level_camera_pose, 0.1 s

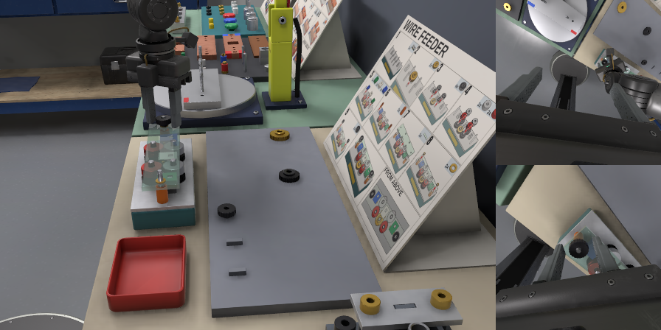R -167 406 963, 0 100 0, 90 0 -43, 46. L -175 57 1118, 0 100 0, 38 0 -93, 110. Camera 504, -1 47 88, 100 2 0
R458602491500600500590500457046 L456514529500600500538500407110

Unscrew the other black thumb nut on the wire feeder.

R458602491500600500574500433046
